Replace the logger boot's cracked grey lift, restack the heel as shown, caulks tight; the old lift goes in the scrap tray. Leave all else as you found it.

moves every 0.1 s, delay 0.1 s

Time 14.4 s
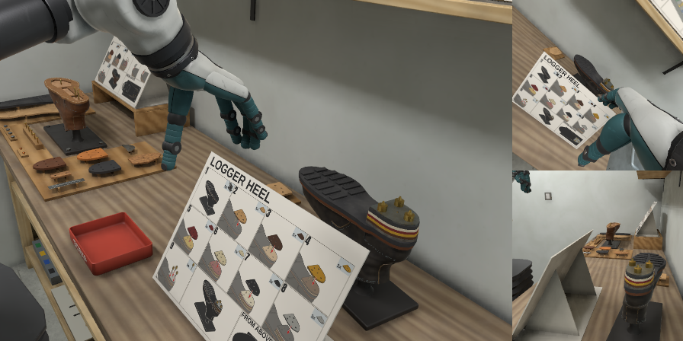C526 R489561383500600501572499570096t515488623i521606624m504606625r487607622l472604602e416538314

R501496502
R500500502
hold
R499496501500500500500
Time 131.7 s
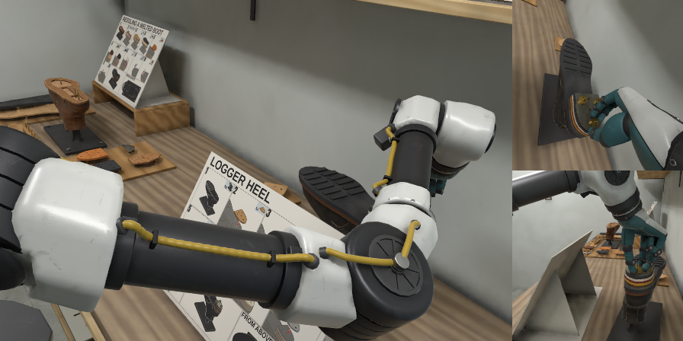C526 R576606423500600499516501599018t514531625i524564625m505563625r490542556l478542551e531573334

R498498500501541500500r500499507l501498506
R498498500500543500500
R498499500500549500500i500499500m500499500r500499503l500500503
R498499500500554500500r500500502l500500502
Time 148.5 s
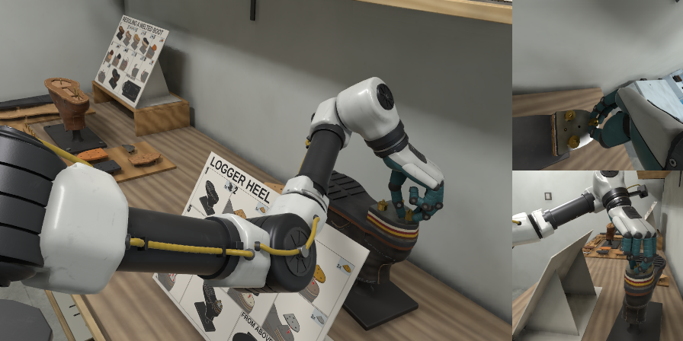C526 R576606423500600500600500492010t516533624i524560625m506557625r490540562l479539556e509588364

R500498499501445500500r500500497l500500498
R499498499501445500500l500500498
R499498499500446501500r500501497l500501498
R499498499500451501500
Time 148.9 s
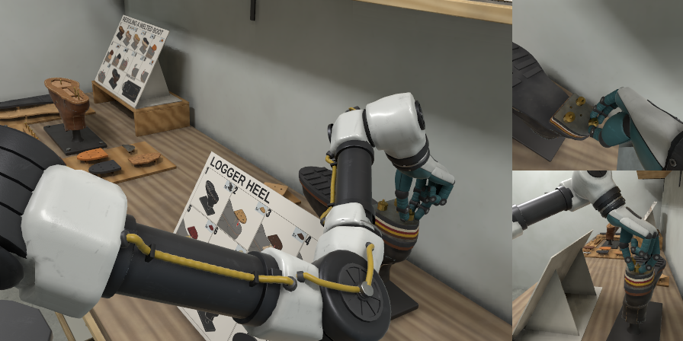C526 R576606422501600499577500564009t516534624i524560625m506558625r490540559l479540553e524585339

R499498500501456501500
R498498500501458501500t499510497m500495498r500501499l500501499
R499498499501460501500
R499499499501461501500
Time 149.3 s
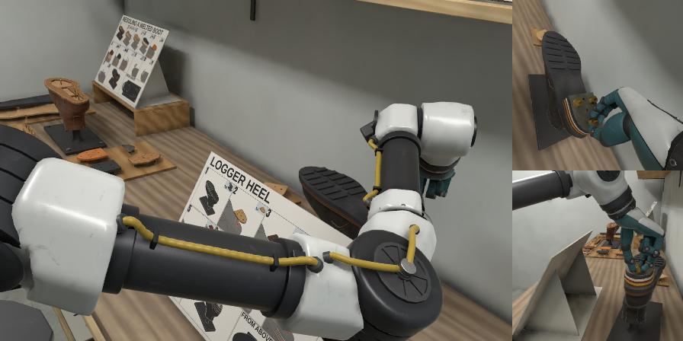C526 R576606423500600499524501597010t515535624i524561625m506558625r490541557l478541552e531574330

R499499499501463500500r499501499l500501499
R498498500500467500500
R497498500500473500500
R497498500500485500500
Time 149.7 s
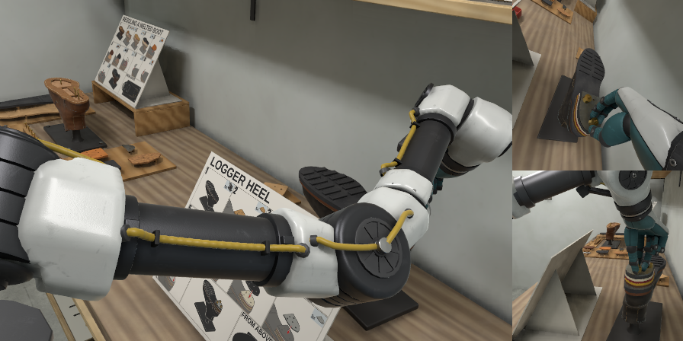C526 R576606423500600500475500597010t515534624i524560625m506558625r490542556l478542551e528573344

hold
R497498498
Rt500510497i499495499m500497499r500501500
Rt501511496i499494498
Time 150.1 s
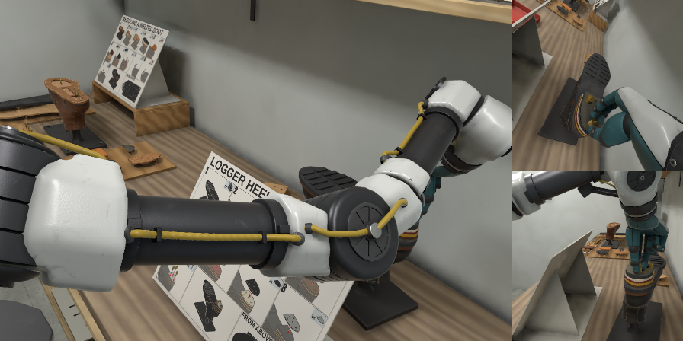C526 R576606423500600500467500595010t515534624i524559625m506558625r490542556l478542551e527571350

Rt501510496i499495498
R498499498500510500500t500504499i500498499m500498499
R498498498500522500500t500499500i500501500m500501500r500499500
R498498498500531499500t500498500i500503500m500503500
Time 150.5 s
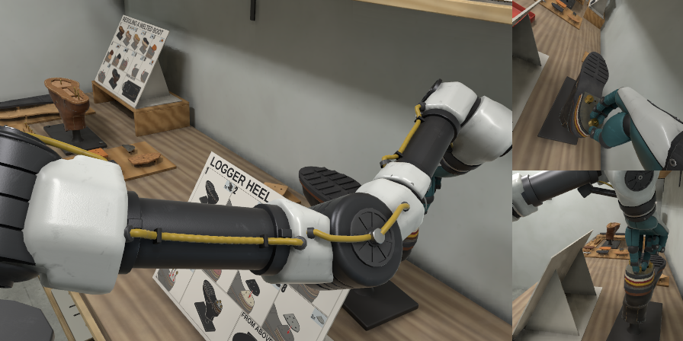C526 R576606423500600500475500597011t514532624i524559625m506558625r490543556l478542551e527572348

R498498498500536500500t501496500i500505500m500505500
R498498498500538500500m500503500
R498498499501539500500t500498500m500502500
R498499500501541500500m500502500r500499502l500499501
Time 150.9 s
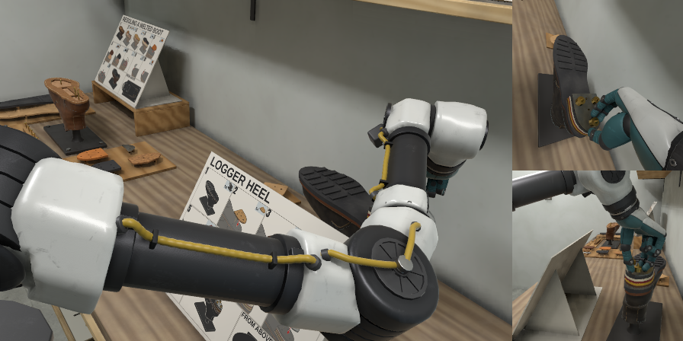C526 R576606422500600499525501597019t514529624i524564625m506562625r490542556l478542551e531573332

R498499501501543500500l501497503
R498499501500547500500t501500500r500499506l500499504
R499498501500552500500l500499503
R499498500500557500500l500501504
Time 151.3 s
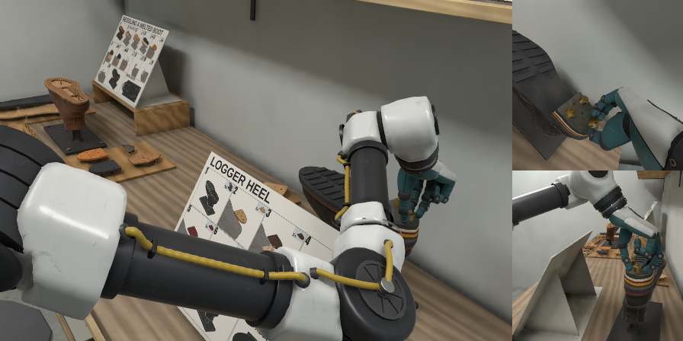C526 R576606423500600501577500564020t515529624i524564625m506564625r490541560l478540554e528581333

R498499500499558500500r500500502l501499504
R496499500499555500500r500500502l501499504
R495499501499553500500r500500502
R496498500499548500500r500500502
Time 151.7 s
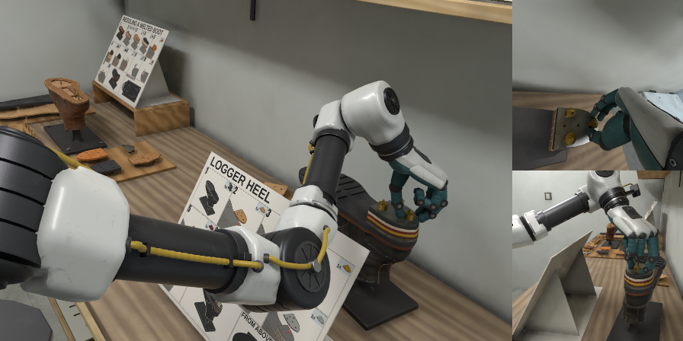C526 R576606423500600502599500490021t515528624i524564625m506564625r490541564l479539559e512590358

R497498499499541501500r500500502
R497498498499530501500
R497498498499515500500
hold
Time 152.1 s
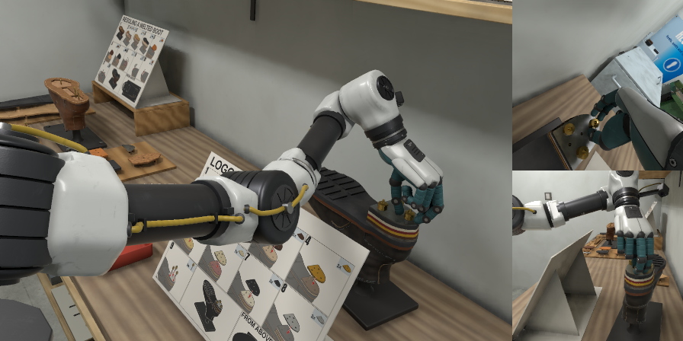C526 R576606423500600501582501442021t515529624i524564625m506564625r490541566l479539559e504578376

hold
hold
R498498499500499500500t500504500i500496500m500495500
R498498499500498500500
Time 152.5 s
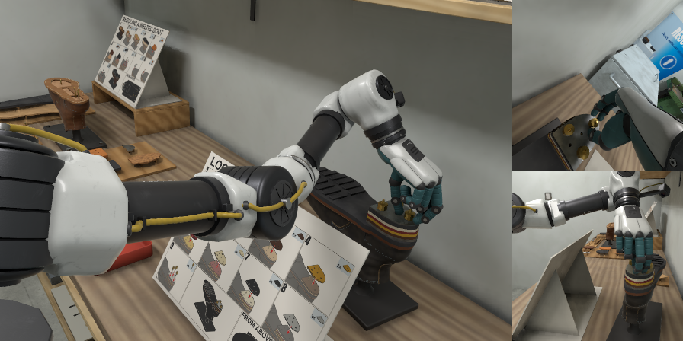C526 R576606423500600500581500441020t515529624i524564625m506564625r490541566l479539559e504577378

R499498499500497500500t500504500i500496500m500495500
R499498498500497500500t500503500i500495500m500496500
R499498498500496500500t500501500i499500500m500499500
R499499498500492500500t500505498i499499499m500498498r500500499l500500499
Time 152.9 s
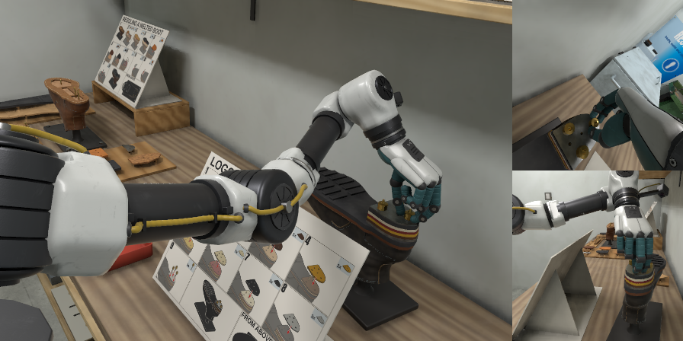C526 R576606423500600500583500445012t515532624i524560626m506559626r490541566l479539559e504578377

R499499499500481500500t500509498i499498499m500497498r500500497l501500497
R499498499500468500500t500508498
R499498498500455500500t500508498i499496499r500500497
R500498498501446500500t500509497m500496498r500500497l501500497
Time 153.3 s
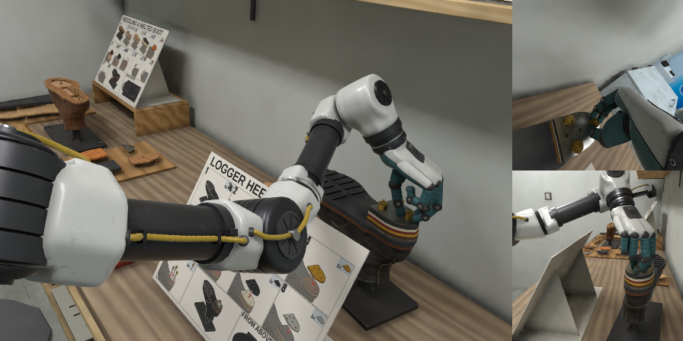C526 R576606423500600500597500474011t516533624i524560625m506559625r490540563l479539557e507585370

R500498498500441500500t500511496i499495498
R499498499500440500500r500500497
R498498499500442500500m500497499r500501497l500500498
R497498499501444501500
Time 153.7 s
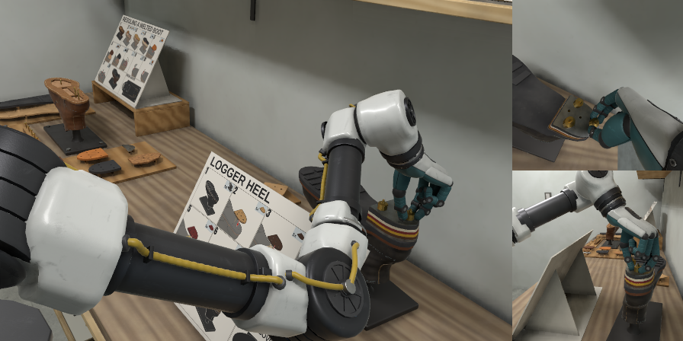C526 R576606423501600499585500552010t516533624i523560625m506558624r490540560l480539554e521588344

R498497500501449501500
R498497500501458501500t498509497r500501498l500501499
R498497500501474501500
hold
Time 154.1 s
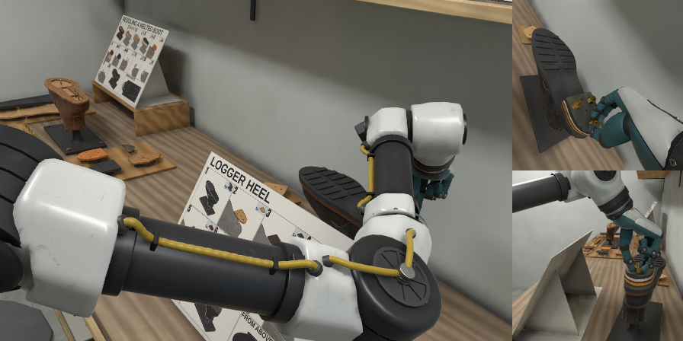C526 R576606423500600499536501593010t516534623i523560625m506559625r490542557l479540552e531575330

R498497500501498500500m500495498r499501499l500501499
hold
hold
Rt500505499i500498499m500497499
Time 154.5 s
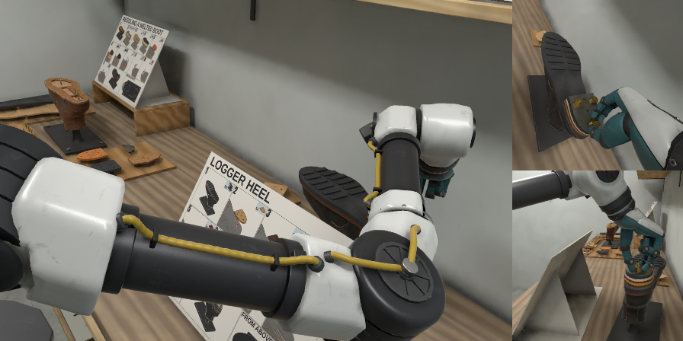C526 R576606423500600500532500595010t515534623i523560625m506559625r490542556l478541551e532573329

R498498499t500501500i500499500m500499500
Rt500498500i500502500m500502500r501500500
Rt500496500i500504500m500504500
Ri500504500m500504500
Rm500503500
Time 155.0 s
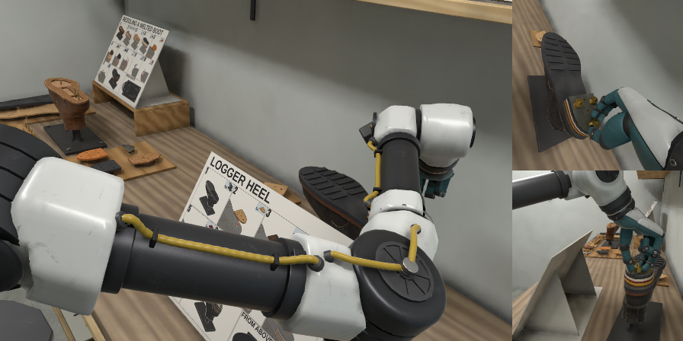C526 R576606423500600500532500595016t515530624i524562625m506562625r491542556l478541551e532573329

Ri500502500m500504500r499499502l500499501
Rt500499500i500502500r499500503l501498503
Rt500498500r500499503l500499505
Rr500499507l500499504
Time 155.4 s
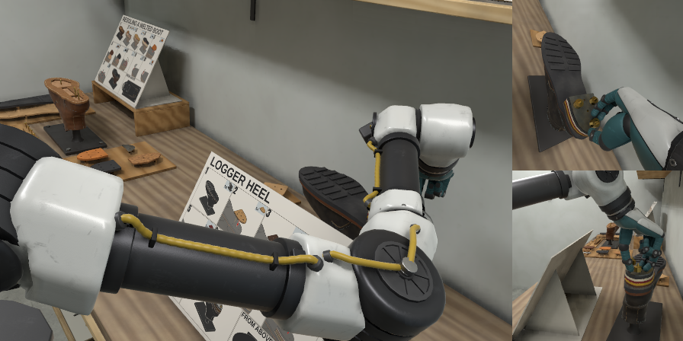C526 R576606423500600500532500595022t515529624i524565625m506566625r490542559l479539553e532573329

R498498499500506500500i500501500
R498498499500518500500r500499505l500500502
R499498499500531500500l501500502
R499499499500541500500t500499501
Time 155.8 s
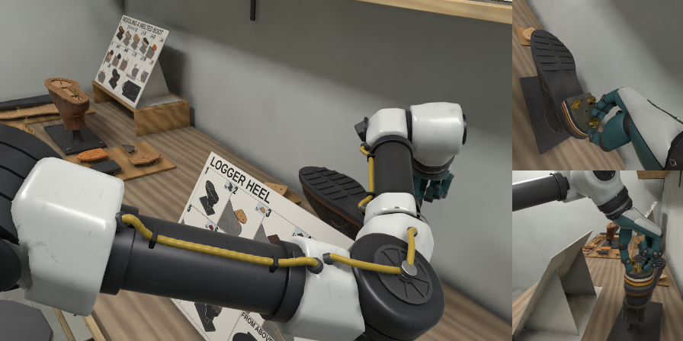C526 R576606423500600500547500588024t515527624i524566625m506566625r490540565l478539557e532574329

R499499500500547500500l501500502
R498499501499550500500
R498498501499550500500l500500501
R497498500499551500500
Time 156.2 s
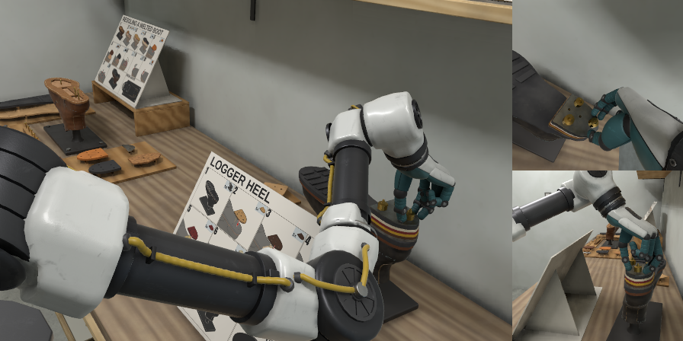C526 R576606423499600501591500541025t514526625i524567625m506566625r490540566l479539559e523586341

R497499499499550500500
R497499498499551500500
R498498499498547499500
R498498499498540499500
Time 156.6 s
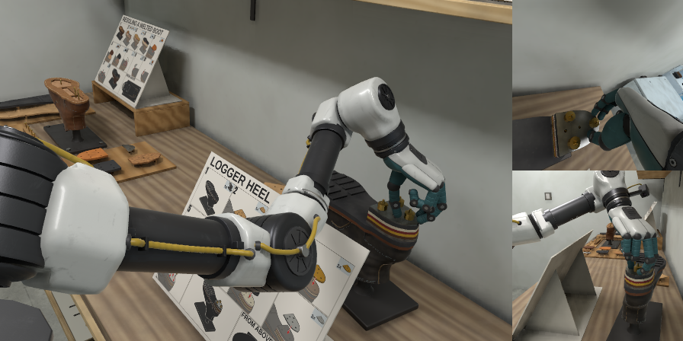C526 R576606423499600502598501480025t514526625i524567625m506566625r490540566l479539559e509588364

R498498499499529500500
R498498498499515500500
hold
hold
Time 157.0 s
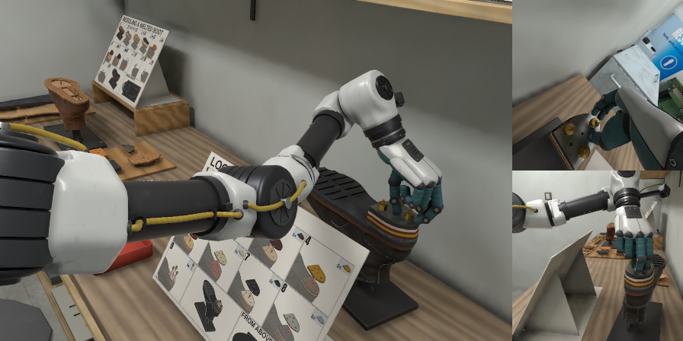C526 R575606423500600500581500442025t514526625i524567625m506566625r490540566l479539559e504577378

hold
hold
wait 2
R499498499
hold
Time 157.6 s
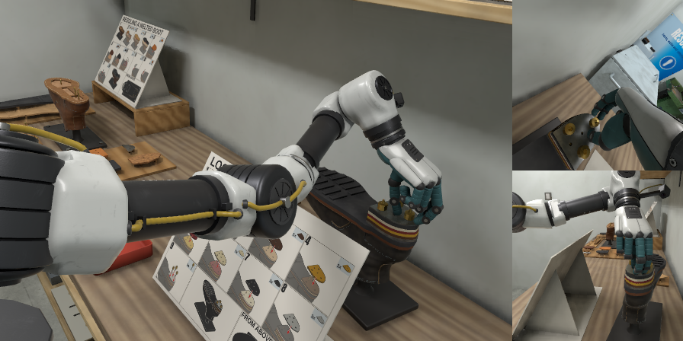C526 R575606423500600500581500442025t514526625i524567625m506566625r490540566l479539559e503577378

R499498499
hold
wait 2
Rt501506500i500497501m500496501
R499497498501499500500i500490501m500496501
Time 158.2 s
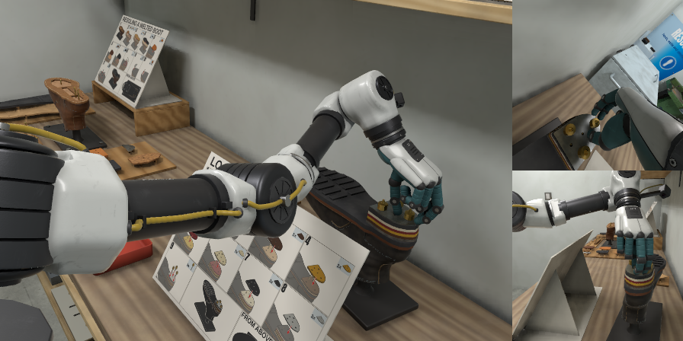C526 R576606423500600500581500442025t514527625i524567625m506566625r490540566l479539559e503576378

R498497498501498500500t500506500i500493500m500495500
R498497498500497500500t500505499i500493499m500494499
R498498498500495500500t500502499i500497499m500498499
R499498498500492499500t500505499i499495499m500498499r500500499l500500499
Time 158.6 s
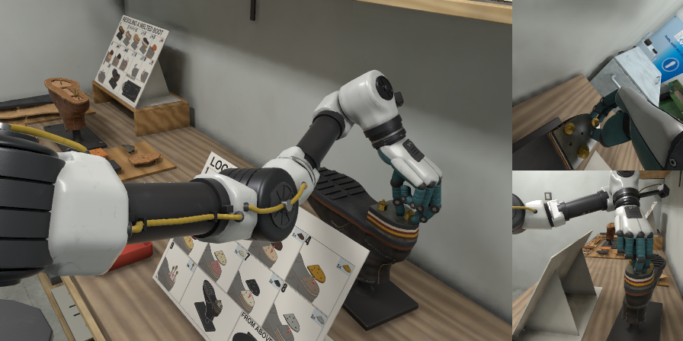C526 R576606423499600500583500444012t515532625i524560626m506560625r490540566l479539559e504578377

R499498498500482499500t501509497i499493498m500497498r500500497l500500497
R499498499500470500500i499494498l501500497
R499498498500458500500t500510497i499494498m500497499r500500497
R500498498500450500500t500510497i498494498m500497499r500500497l501501497
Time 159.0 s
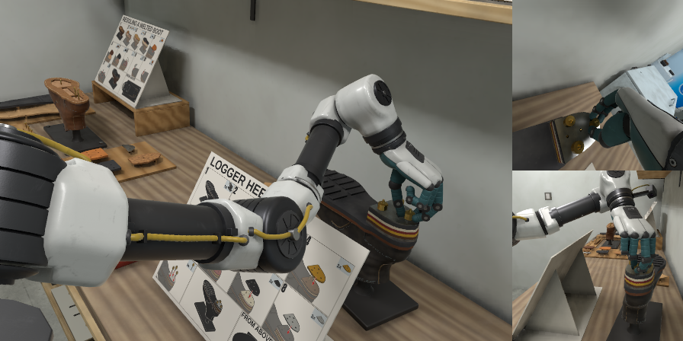C526 R576606423500600500594500466010t516533624i524558626m506559624r490540564l479539557e506585370

R500498498500446500500t500512497i498493498m500496499
R500497498500445500500t500513496r500500497
R499497498500445501500r500500497l500500498
R499498498501446501500l500500498
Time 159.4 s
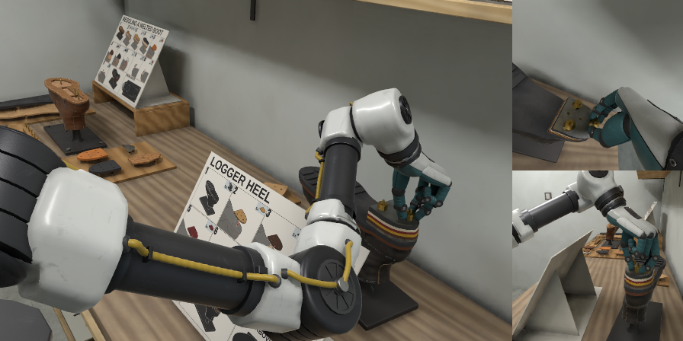C526 R576606423501600499589500546010t516533624i524558626m506558625r491540560l479540554e519589347

R499498499501450501500r500501498
R499497499501455501500i499494498m500497498l500501499
R500497500501458501500t501509497m500496498r499501499l500501499
R501498500501460500500i499495498r499501499l500501499
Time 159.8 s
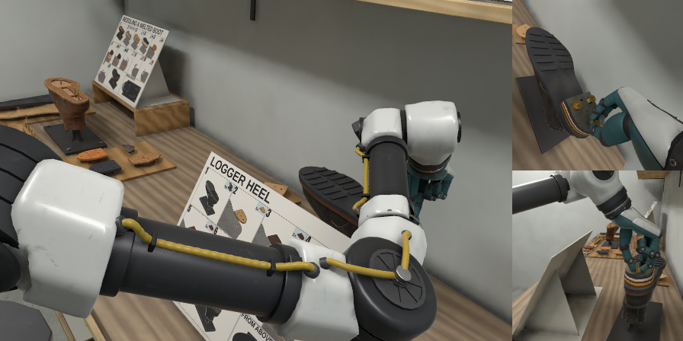C526 R575606422500600499539501592003t515539623i524555625m506558624r491541558l479540552e531576330

R501498500501460500500l500501499
R500498500501463500500r500501499
R500498500501467500500r500501499
R499498501500473500500r500501499
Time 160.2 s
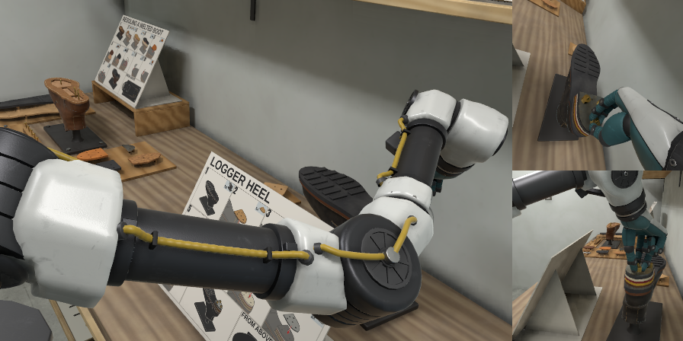C526 R576606422500600500487500599003t516538623i524555625m506558624r490542557l478542551e530574339

R499498501500484500500m500496498r500501499
R498498501
R499498500500499500500
R499498500
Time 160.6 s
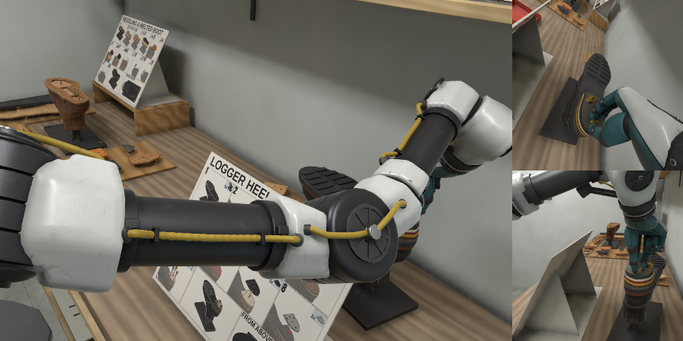C526 R576606423501600500467500594006t517536623i525556625m506559625r490543556l478542551e527571350

hold
Rt499510497m500495498
Rt499505499i499498499m500497499
Rt500500499i500501500m500501500
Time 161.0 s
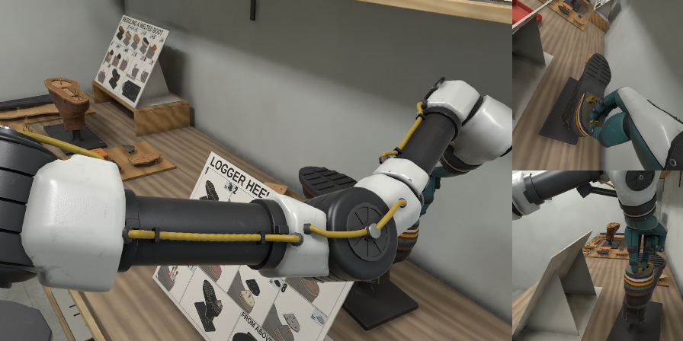C526 R576606423500600500467500594008t517535624i525556625m505560625r490543556l478542551e527571350

Rt500498500i500503500m500503500
Rt500496500i500505500m500505500
Rt499492500i501511500m500508500r500499502l500499501
Rt498491500i500511500m501505500r500498506l501498505
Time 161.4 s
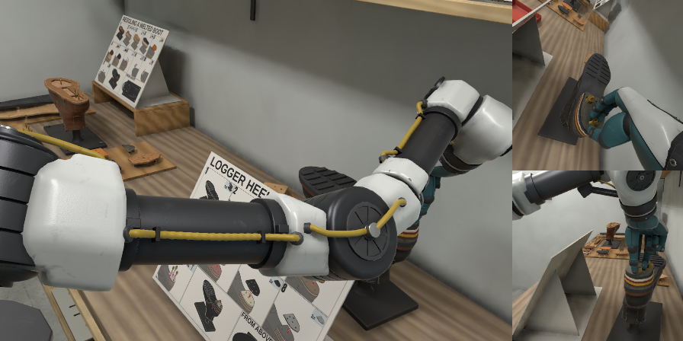C526 R576606423500600500467500594016t517531624i525561625m505564625r490543556l478542551e526571350

Rt498495500i499506500r500499505l500499504
Ri498501500r500499503l500499503
Rt499501500r500500502l500500502
Ri499499500r500500502
R498495498r500500502l500500502
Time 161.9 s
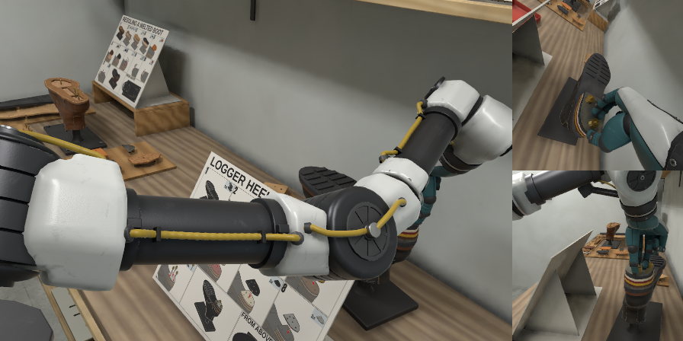C526 R576606423500600500467500594028t515525624i524568625m506568625r490541562l478540556e526571351

R498490498r500500502
R498485498r500500502l500500502
R498484498r500500502
R498487499500506500500
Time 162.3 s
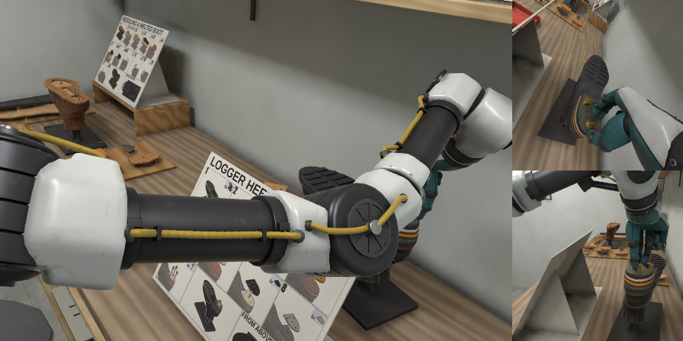C526 R576603423500600500467500594027t515526624i524568625m506568625r490541564l478540558e527570351

R498492500500513500500r500499501l501500501
R498496502500524500500r500499501
R497497505500533500500l501499501
R496497507501540500500
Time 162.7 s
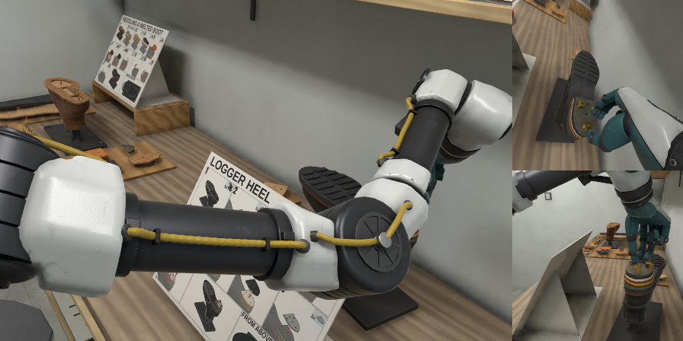C526 R576600424500600499491501600027t515526624i524568625m506568625r490540566l479540559e528572345

R496496509501543500500
R497497510501544500500
R498498511500547500500
R498498511500549500500
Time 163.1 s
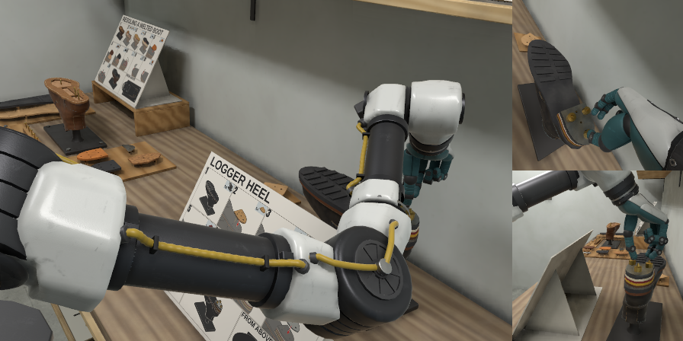C526 R576600428500600500549500587027t515526624i524568625m506568625r490540566l479539560e528578339

R497498511500551500500
R497498510500553500500
R496499510499551500500
R496499509499545500500
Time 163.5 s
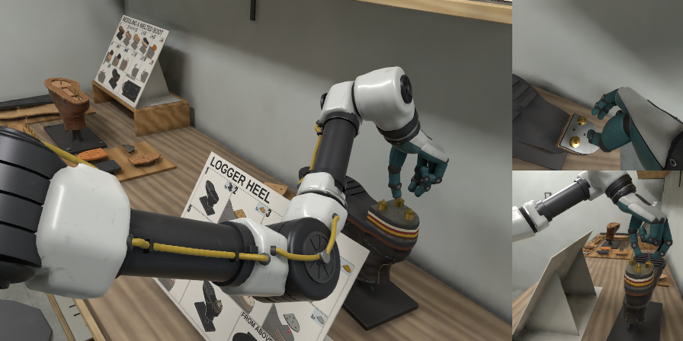C526 R576599432500600502594500533027t515526624i524568625m506568625r490540566l479539560e515586358

R496500508499540500500
R497506505499529500500
R497514502499517500500
R498516499499507500500
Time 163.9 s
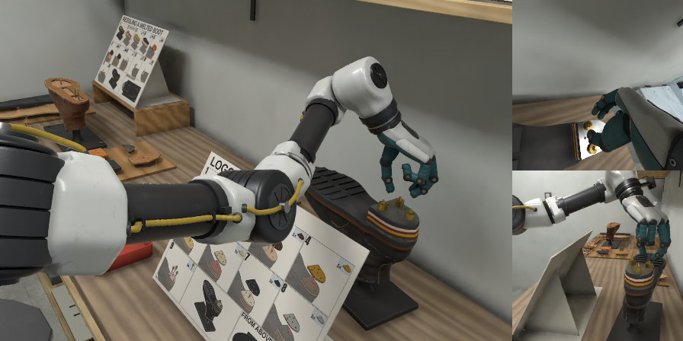C526 R575602436500600501599500485027t515526624i524568625m506568625r490540566l479539560e503578377

R499511499
R498505499
hold
hold
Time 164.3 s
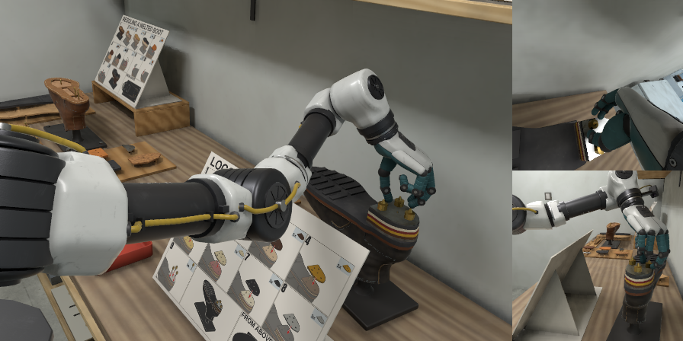C526 R575606436500600500598500481027t515526624i524568625m506568625r490540566l479539560e502578378

hold
R498498499500499500500t500501500i500498500m500498500
R498498499500498500500t500510500i500489500m500489500
R498498498500498500500
R499498498500497500500t500509501i500494500m500495500
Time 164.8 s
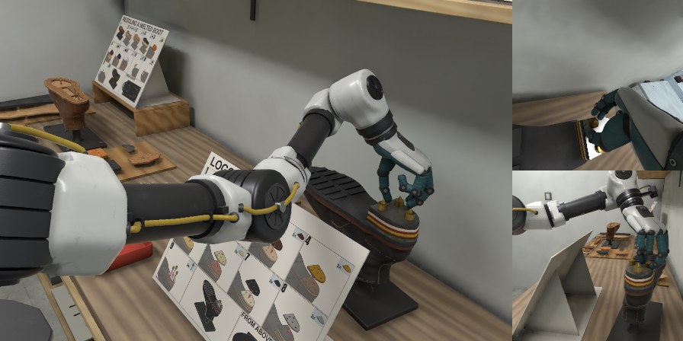C526 R575606436500600500598500482022t515528624i524565626m506565625r490540566l479539560e502579378

R499498498500496500500t500499500m500499499
R498498498500492500500t501506498i499496499m499496498r500500499l500500499
R499499498500483500500t501514494i498492497m499492496r500500497l500500497
R499498498500473500500t502519493i498490496m499490496l501500497
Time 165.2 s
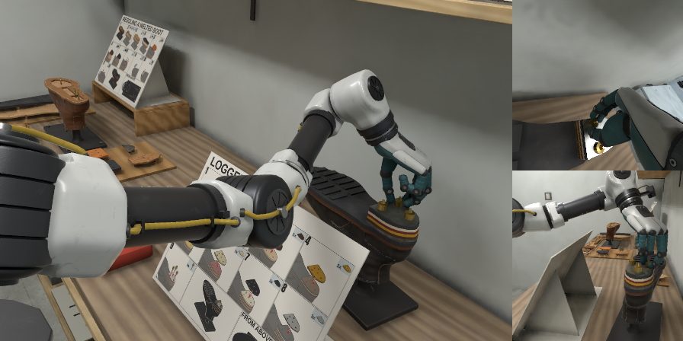C526 R575606436500600500599500489012t515532625i524560626m506560625r490540566l479539560e503581376

R499498498500463500500r500500497
R499498498500456500500t500518494i499490497r500500497l501501497
R499497498501451500500i498489496
R499497499501450500500t498518493r500500497l500500498
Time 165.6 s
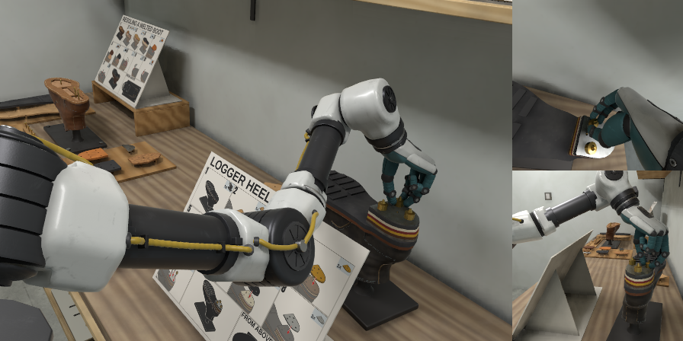C526 R575607435500600499593500536009t517534624i524559625m505557624r490540562l479539556e510587364

R499498499500451500500r500500497l500500498
R499498499500451500500
R499498499501454501500
R499498499501457501500m500492497r500501498l500501498
